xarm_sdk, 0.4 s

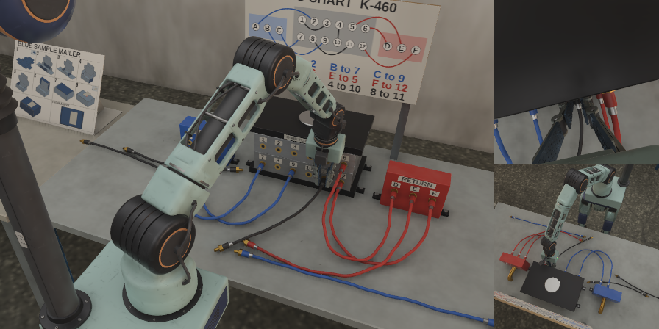R 649 -170 911, 25 0 -97, 0 -100 0, 18. Base. Camera -428 -351 1782, 74 29 -61, 37 -93 0
arm.set_servo_cartesian([648.9, -170.1, 911.5, -179.9, -14.5, 0.0])
arm.set_gripper_position(108)
base.move(0.0, 0.0, 0.0)

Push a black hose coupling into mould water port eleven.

arm.set_servo_cartesian([647.9, -170.0, 914.5, -180.0, -15.0, 0.0])
arm.set_gripper_position(189)
base.move(-0.2, 0.0, 0.0)
